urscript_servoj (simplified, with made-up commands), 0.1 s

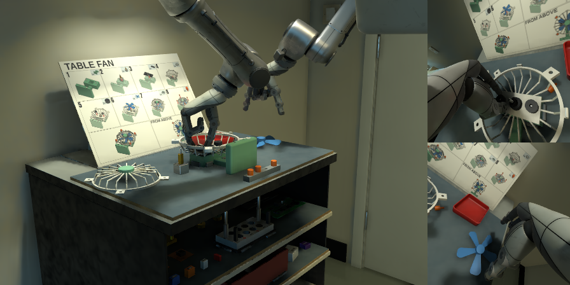R joints 81 59 -124 102 14 -32 111, 664 -262 112, 0 0 -100, 99 13 0, 74, tips 9 -10 133, 17 112 134, 6 47 80, -11 43 71. L joints 83 15 -114 90 58 -81 152, 624 3 62, 0 0 -100, -70 -72 0, 9, tips 16 -33 134, 17 -68 135, 7 -47 69, -11 -45 61. Torso joints 834. Camera -245 675 346, 75 -62 -25, -64 -77 -2
right: servoj([1.4101, 1.0334, -2.1602, 1.7887, 0.2518, -0.5606, 1.9451])
right: rq_move(74)
right: set_thumb([0.009, -0.010, 0.133])
right: set_index([0.017, 0.112, 0.134])
right: set_middle([0.006, 0.047, 0.080])
right: set_ring([-0.011, 0.043, 0.071])
left: servoj([1.4459, 0.2595, -1.9935, 1.5630, 1.0133, -1.4094, 2.6539])
left: rq_move(234)
left: set_thumb([0.016, -0.033, 0.134])
left: set_index([0.017, -0.068, 0.135])
left: set_middle([0.007, -0.047, 0.069])
left: set_ring([-0.011, -0.045, 0.061])
set_torso([0.834])

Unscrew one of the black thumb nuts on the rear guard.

right: servoj([1.4134, 1.0341, -2.1615, 1.7911, 0.2544, -0.5615, 1.9441])
right: set_ring([-0.011, 0.044, 0.071])
left: servoj([1.4914, 0.3727, -2.1271, 1.7118, 0.6877, -1.1414, 2.4288])
left: rq_move(229)
left: set_thumb([0.016, -0.030, 0.134])
left: set_index([0.017, -0.069, 0.135])
left: set_middle([0.007, -0.048, 0.068])
set_torso([0.833])
